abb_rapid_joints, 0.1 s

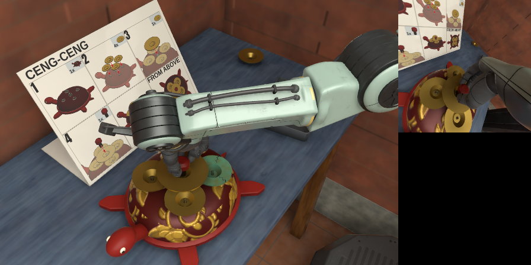R joints -44 48 42 -32 -109 117, 602 349 129, 0 0 -100, 20 -98 0, 25, tips 20 34 148, 31 77 150, 7 78 149, -14 49 75. Torso joints 746. Camera 298 768 741, 37 -60 -71, -85 -53 0
MoveAbsJ [-44.1,47.8,42.4,-32.0,-109.2,117.2], vmax, fine, tool0;
g_MoveTo 24.6;
Set_thumb [19.7,33.8,148.2];
Set_index [30.8,77.5,149.7];
Set_middle [7.4,77.7,149.2];
Set_ring [-13.6,49.0,74.7];
Set_torso [746.5];

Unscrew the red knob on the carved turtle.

MoveAbsJ [-44.8,42.6,52.2,-35.6,-108.0,106.1], vmax, fine, tool0;
g_MoveTo 9.4;
Set_thumb [22.7,62.1,138.4];
Set_index [28.5,61.1,144.7];
Set_middle [7.2,64.2,143.6];
Set_ring [-13.6,49.5,71.7];
